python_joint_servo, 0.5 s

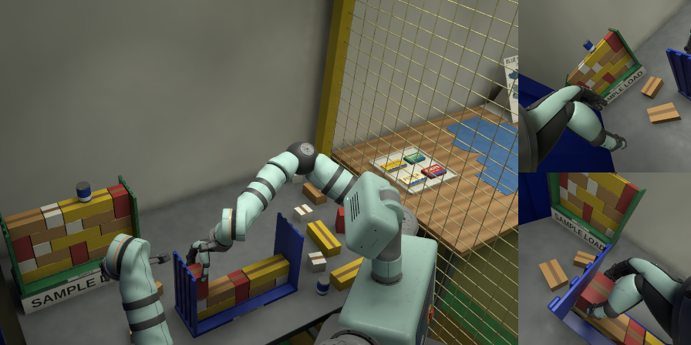R joints 122 35 -89 97 109 -91 155, 515 61 174, -1 36 -93, 86 -48 -19, 46, tips 13 9 105, 18 68 105, 3 68 105. L joints 77 52 -11 86 110 -128 53, 598 260 277, 0 -2 -100, -91 42 -1, 63, tips 13 -2 105, 18 -77 105, 3 -77 105. Torso joints 197. Base. Camera 11 903 1188, 31 -75 -58, -91 -42 5
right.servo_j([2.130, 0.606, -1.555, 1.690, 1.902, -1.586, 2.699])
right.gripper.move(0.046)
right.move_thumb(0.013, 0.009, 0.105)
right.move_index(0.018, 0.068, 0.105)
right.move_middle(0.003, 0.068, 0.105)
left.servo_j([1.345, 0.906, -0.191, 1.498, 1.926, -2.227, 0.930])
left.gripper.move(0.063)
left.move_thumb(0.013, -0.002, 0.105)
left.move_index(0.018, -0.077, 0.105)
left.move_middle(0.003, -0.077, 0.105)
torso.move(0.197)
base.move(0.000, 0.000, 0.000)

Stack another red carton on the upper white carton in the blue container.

right.servo_j([2.128, 0.613, -1.554, 1.693, 1.901, -1.585, 2.695])
right.gripper.move(0.032)
right.move_thumb(0.014, 0.026, 0.103)
right.move_index(0.018, 0.057, 0.104)
right.move_middle(0.003, 0.062, 0.104)
